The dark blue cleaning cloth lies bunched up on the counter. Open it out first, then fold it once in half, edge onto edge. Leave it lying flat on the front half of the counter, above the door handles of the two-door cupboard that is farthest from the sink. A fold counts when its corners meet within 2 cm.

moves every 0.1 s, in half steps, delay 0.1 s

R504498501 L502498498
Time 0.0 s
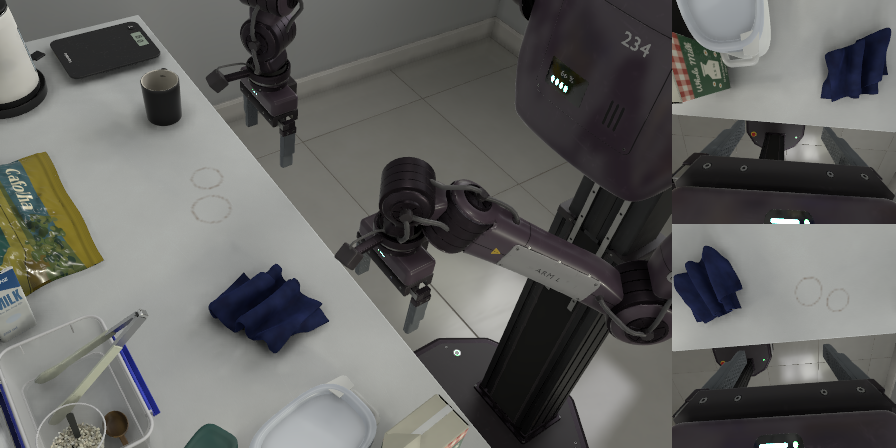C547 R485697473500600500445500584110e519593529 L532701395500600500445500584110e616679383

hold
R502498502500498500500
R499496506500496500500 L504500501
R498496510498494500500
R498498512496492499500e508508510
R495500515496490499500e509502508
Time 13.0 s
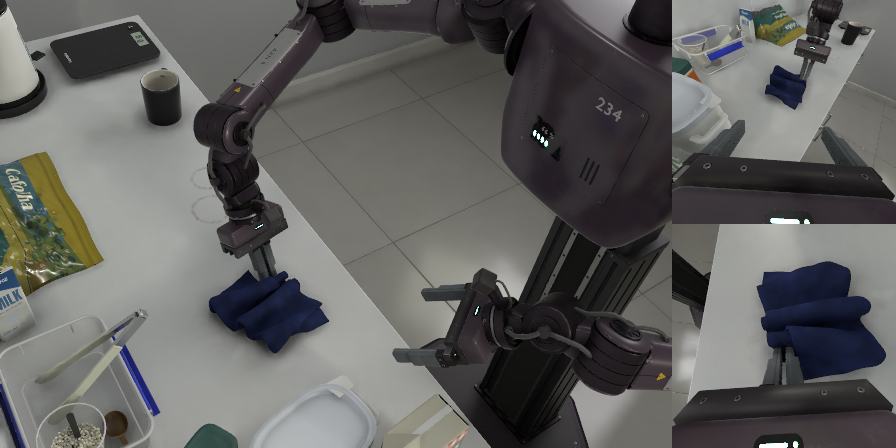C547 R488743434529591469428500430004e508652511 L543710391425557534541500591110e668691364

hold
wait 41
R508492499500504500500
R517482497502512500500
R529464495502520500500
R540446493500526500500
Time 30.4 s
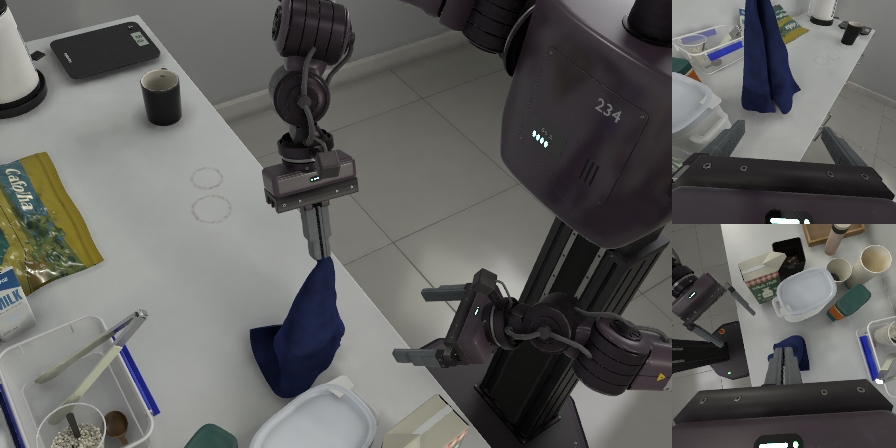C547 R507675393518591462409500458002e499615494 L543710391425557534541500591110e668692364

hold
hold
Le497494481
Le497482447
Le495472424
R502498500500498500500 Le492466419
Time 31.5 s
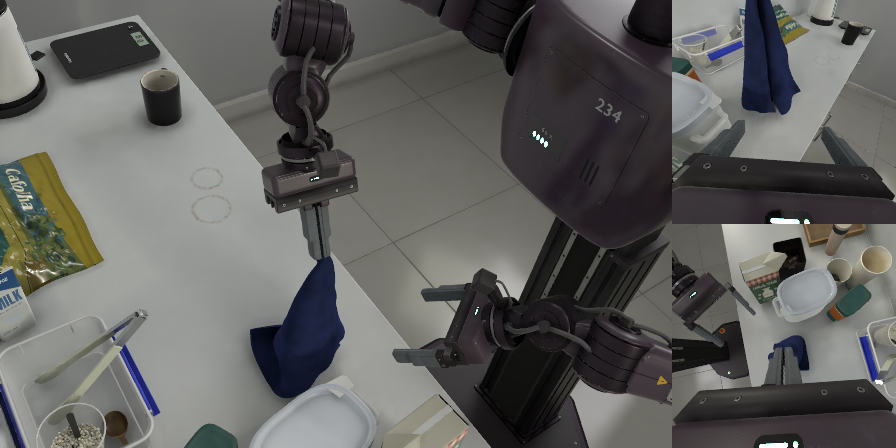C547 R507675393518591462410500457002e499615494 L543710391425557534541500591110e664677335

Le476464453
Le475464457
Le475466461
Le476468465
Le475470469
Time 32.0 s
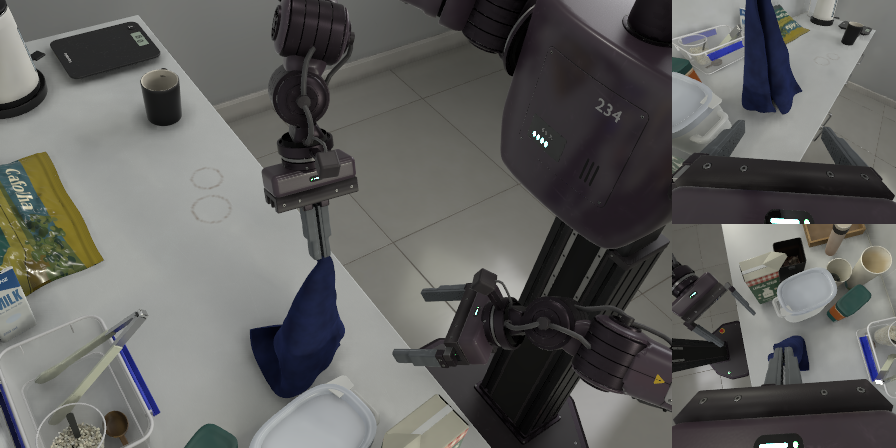C547 R507675393518591462410500457002e499615494 L543710391425557534541500591110e658667323

Le474472473
Le476472475
Le476472477
Le475474479
Le475474479
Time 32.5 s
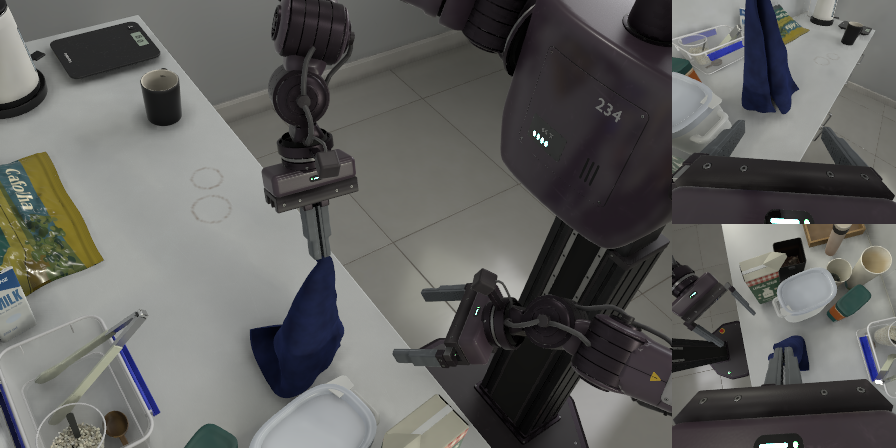C547 R507675393518591462410500457002e499615494 L543710391425557534541500591110e652659316

Le475474481
Le475474483
Le474474485
Le474474485
Le474474485
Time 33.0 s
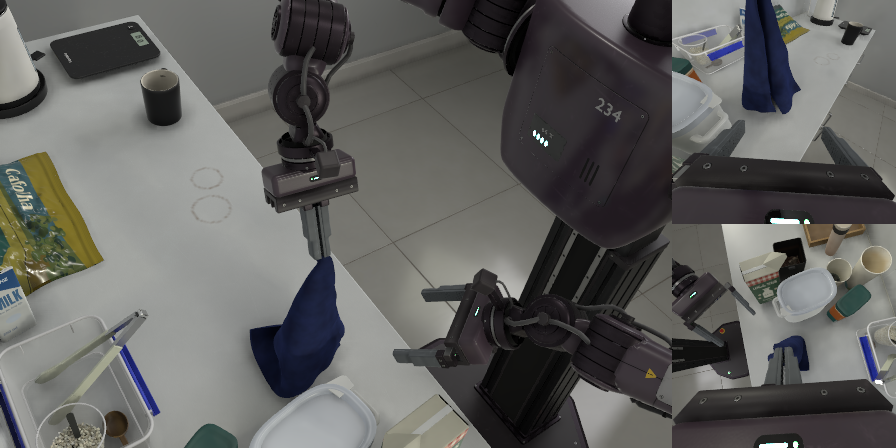C547 R507675393518591462410500457002e499615494 L543710391425557534541500591110e645652312

Le472474487
Le472472487
L500500502500498500460e469478490
L497502504500492498460e472496497
L493504505500484498460e473516503
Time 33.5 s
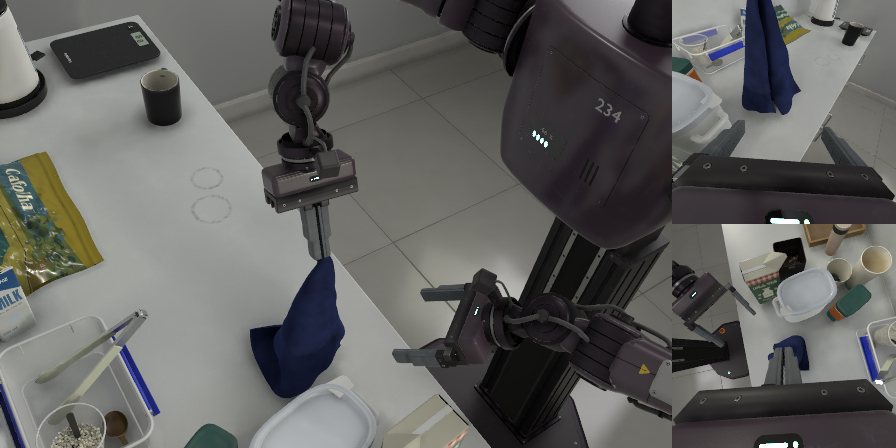C547 R507675393518591462410500457002e499615494 L542710391425558532539499592110e638647309

L488506508501474496500
L484506509501468496500
L484506509501466496460
L484508509501464496460
L484506509501464496468e427550532
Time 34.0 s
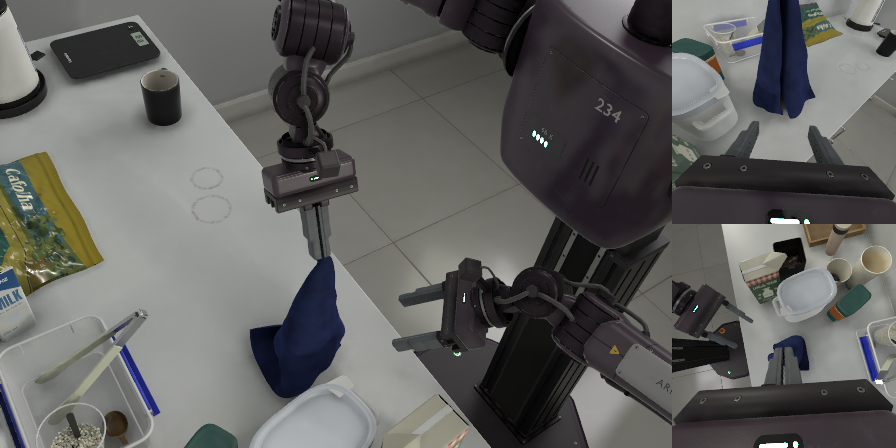C547 R507675393518591462410500457002e499615494 L538712394421560510510497599055e626659314

L486508510501466496500e410540537
L486508510501466496500e384524546
L488508510501464494500e356492557
L488508510501464494500e348460564
L486508510499466496500e375452563
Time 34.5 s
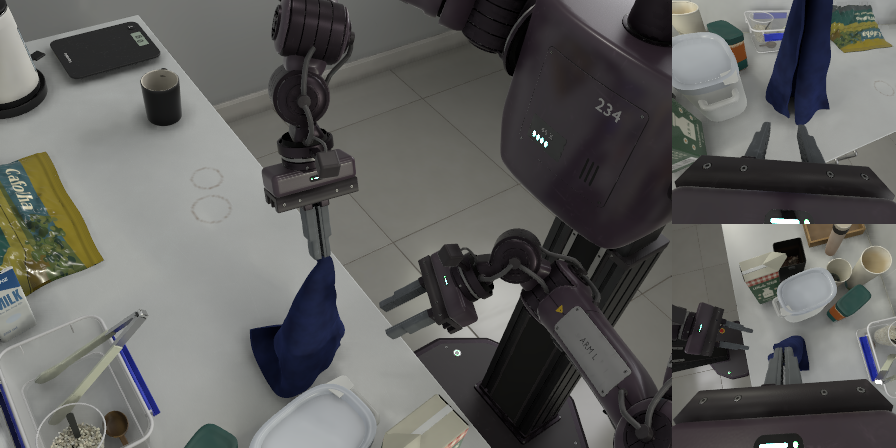C547 R507675393518591462410500457002e499615494 L534715396425565485477496597038e592660327

L486506508499466496500e419474556
L490504508501464496500e455500547
R506498499 L492504509501464496500e477518538
L492506509501466496500e487530536
L490508508501466494500e494536535
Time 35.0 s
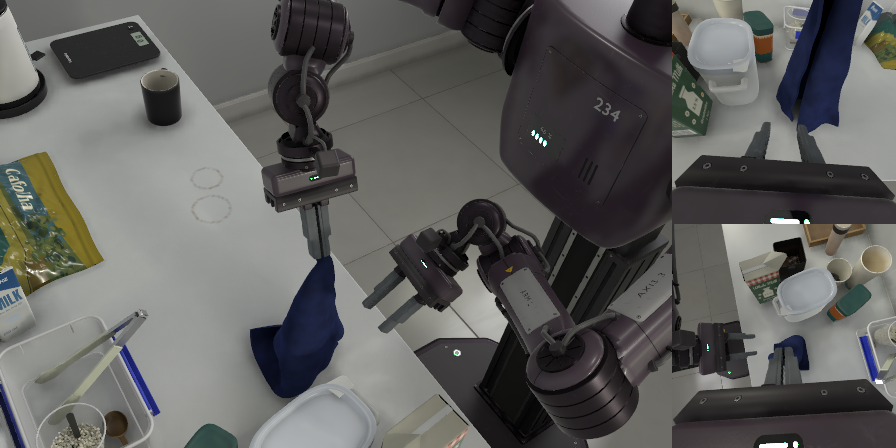C547 R508675393518591462410500457002e499615494 L530717399437568462446497584038e577658341

L490508510503466494500e498538536
L492506511503466496500e502538535
L492506511501466496500e506542534
L492504511501468496500e523556531
L494504509503472496500e544572524
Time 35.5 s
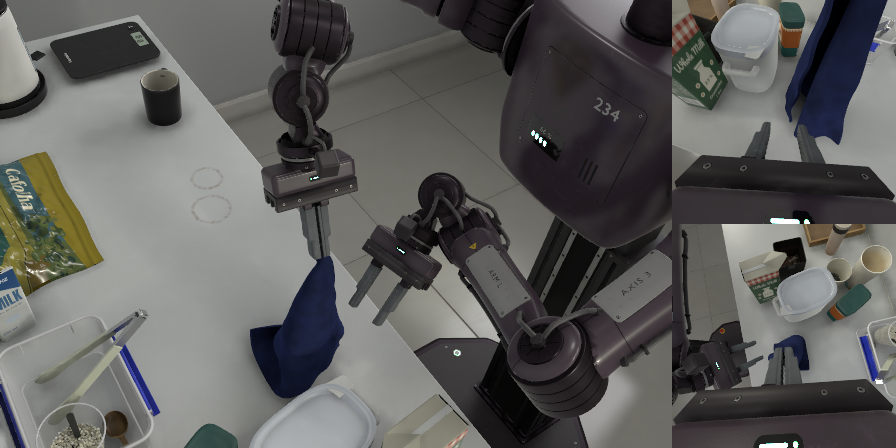C547 R507675394518591462410500457002e499615494 L526719402456571445421499562038e578670351

L497504506502480498500e549568521
L500504502500488498500e541550520
hold
hold
hold
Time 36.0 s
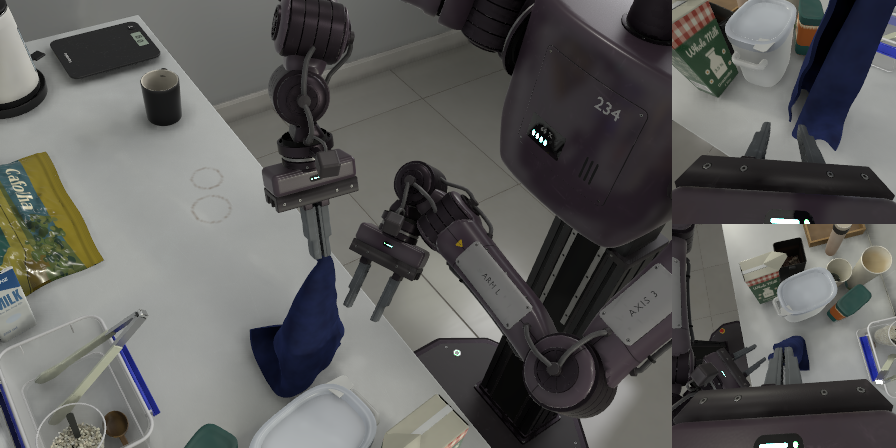C547 R507675393518591462410500457002e499615494 L525720403464572441415500553038e586681355

hold
L502498498
hold
L502500498
L499504494
L496512487
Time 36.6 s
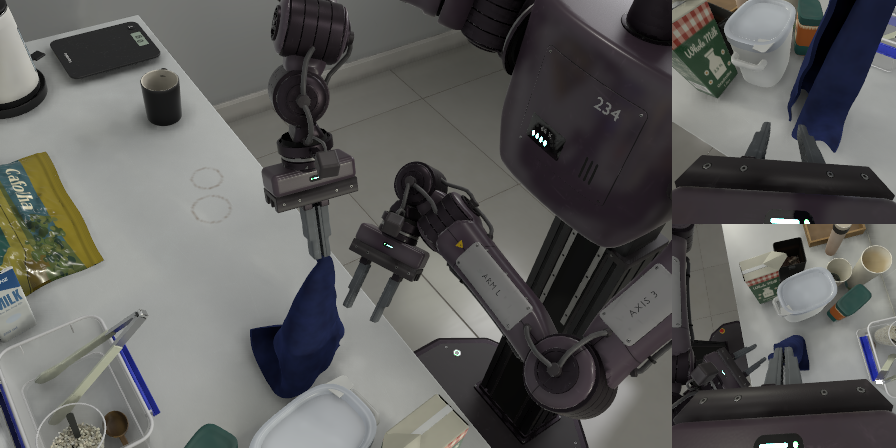C547 R507675393518591462410500457002e499615494 L525721402463572441415500553038e586681354

L495518481500498502500
L494520479
L489520480
L487520483
L486520485
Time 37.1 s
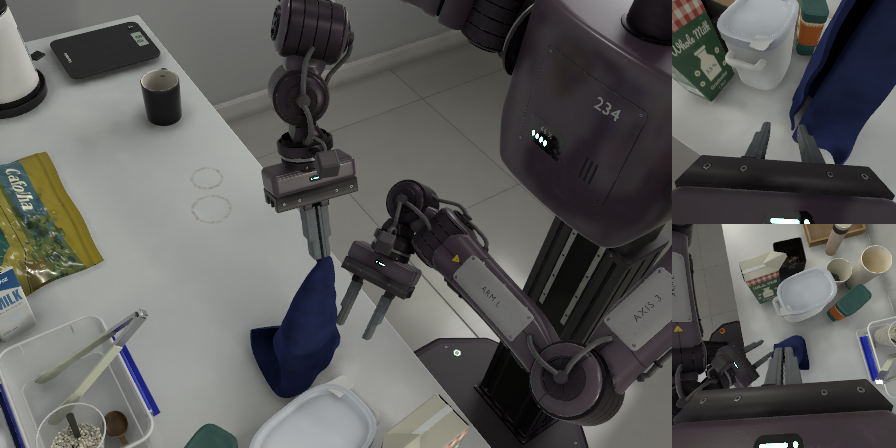C547 R507675393518591462410500457002e499615494 L522727397464572440415500552038e588681353

L489522484
L491522482
L491520480
L493516484
L496512489
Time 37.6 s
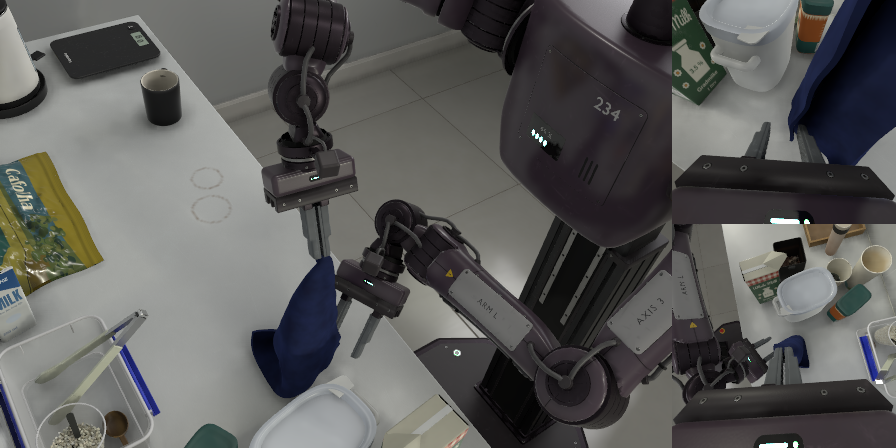C547 R507675393518591462410500457002e499615494 L518733392464572440415500552038e590682352

hold
hold
L504498501500500500462
hold
hold
hold
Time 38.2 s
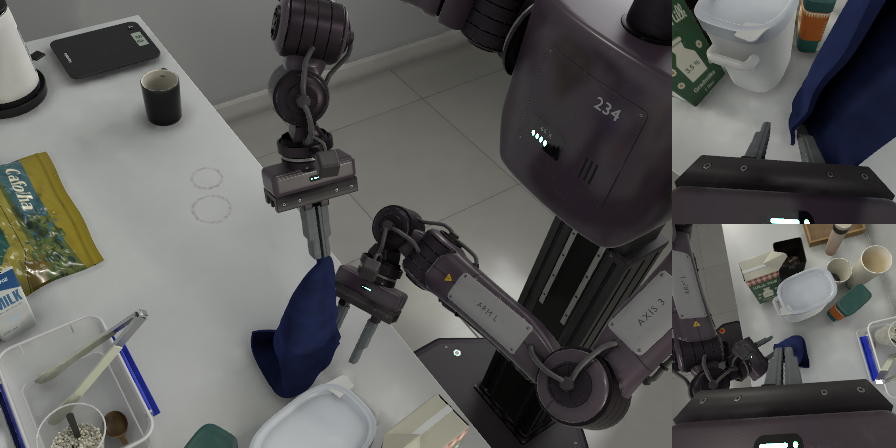C547 R507675393518591462410500457002e499615494 L518733392464572440415500552034e590682352

hold
hold
hold
hold
hold
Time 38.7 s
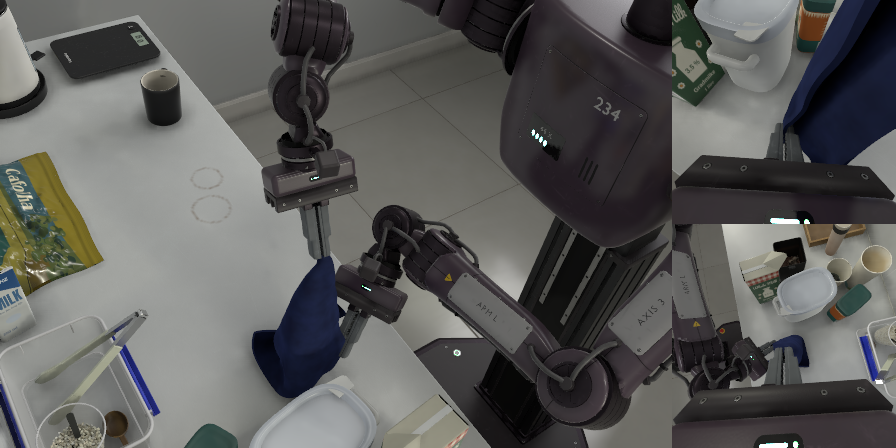C547 R507675393518591462410500457002e499615494 L518733392464572440415500552002e590682352

hold
hold
hold
hold
hold
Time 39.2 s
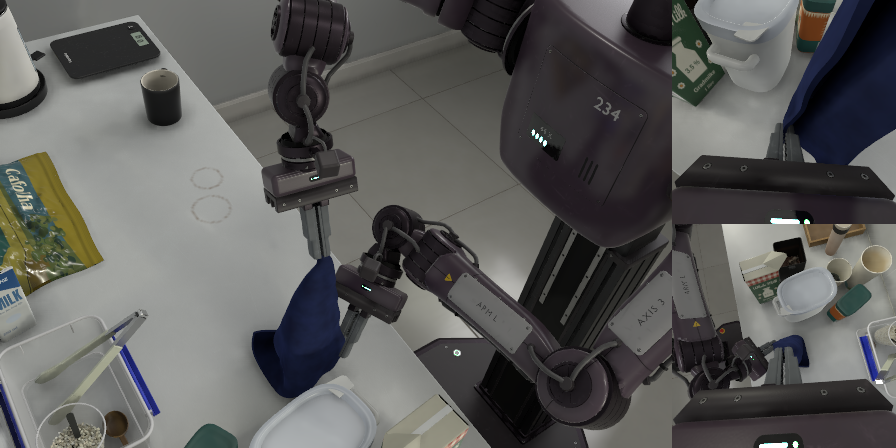C547 R507675393518591462410500457002e499615494 L518733392464572440415500552002e590682352

hold
hold
Le510510502
hold
Le515514505
hold
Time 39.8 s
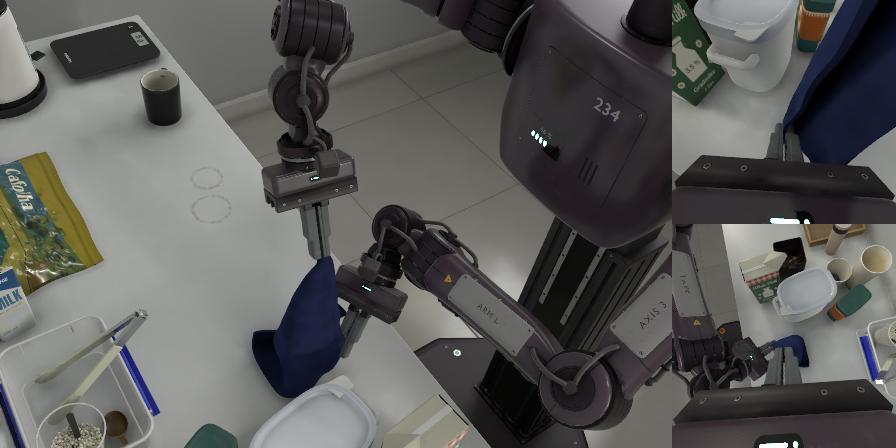C547 R507675393518591462410500457002e499615494 L518733392463571440415500552002e592684352

Le512514510
Le512516512
Le510514514
Le507510516
R500496502 L500492500500504500500
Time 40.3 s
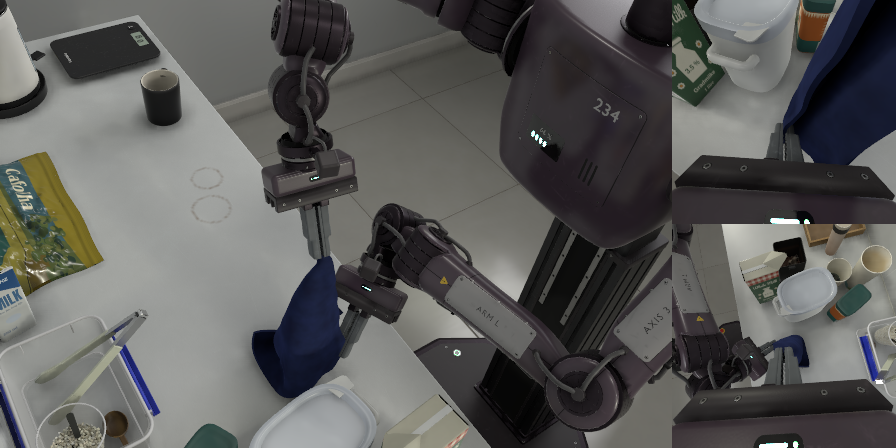C547 R507675393518591462410500457002e499615494 L518733392464572441415500552002e595688355

R495494507500500502500 L496484499500508500500
R485490518499498504500 L491474496500516502500
R477486526497496504500 L486460498499524504500
R470482533497498504500 L482450499499530504500
R463480536499498506500 L480444500499534504500
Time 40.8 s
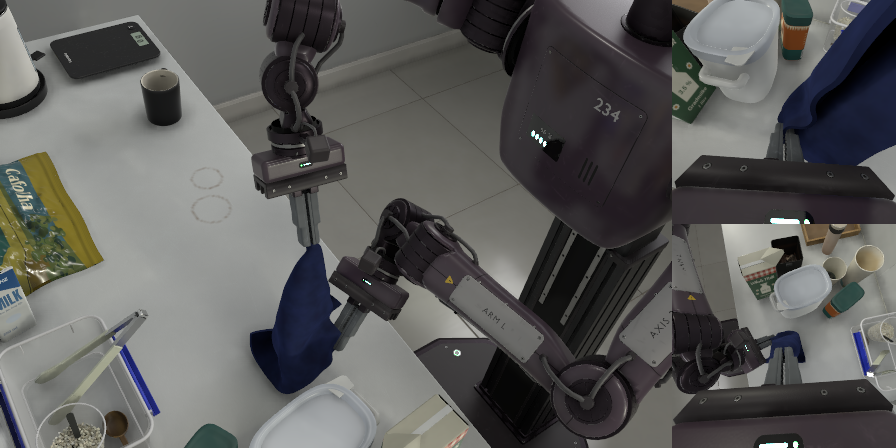C547 R502673399516591461410497456002e500615500 L515725391452571448426499567002e596686350

R463480536497496508500 L478440498499536504500
R463480536497496506500 L478440498499536504500
R463480536497496506500e514488525 L478442500499536504500
R461482536497496506500e516482525 L476444500499536504500
R461486536497496506500e513490521 L476444498499536504500
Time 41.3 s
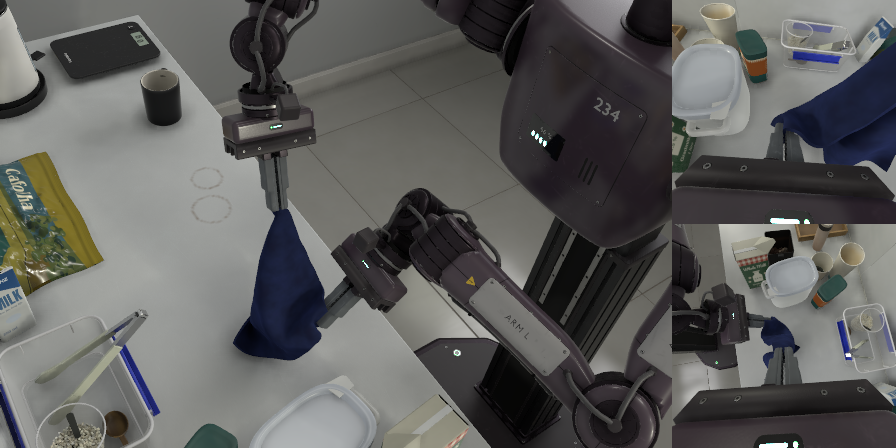C547 R490668409513590458412491453002e504613508 L507709391435568467453497588002e599683343

R459490533499496506500 L474446497499536504500
R458494531499498506500 L470448499499534504500
R459496527497498508500 L470448499499534504500e496500501
R457498527497496508500e507492507 L468448498499536504500
R457500527497496506500e507488507 L466450496499536504500
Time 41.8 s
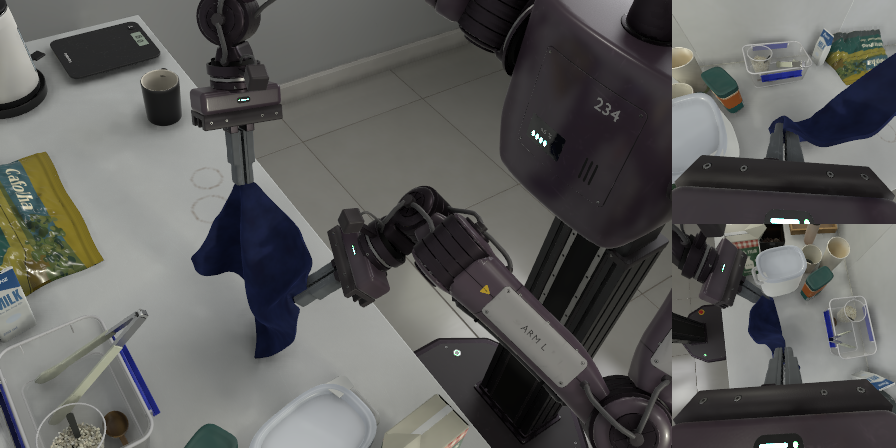C547 R477666418509590457414485451002e507613513 L498694391425566491485497599002e600682341

R455502524497498506500 L464454496499536504500
R453506522497498508500 L462454497499536504500
R451510522497496508500 L460454497499536504500
R451512522497496506500 L458454495499536504500
R456512518499498506500 L460458495499534504500
